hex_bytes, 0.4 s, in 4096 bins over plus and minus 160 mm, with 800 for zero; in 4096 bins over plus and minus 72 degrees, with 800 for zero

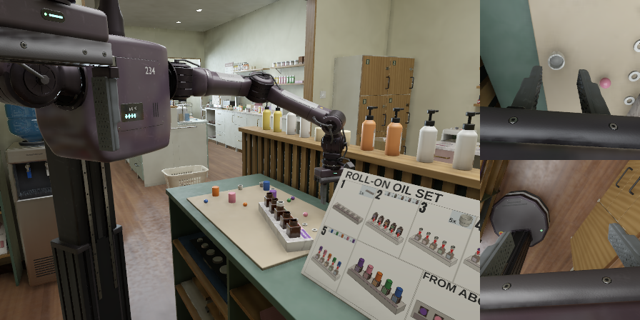R -165 51 267, 0 100 0, -43 0 -90, 110. L 320 399 1056, -1 100 0, -95 -1 -31, 40. Base. Camera 478, 0 23 97, 100 1 0

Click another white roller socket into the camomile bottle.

7F78017FD8008008000008057CB83A8097FF7F6A26800800800
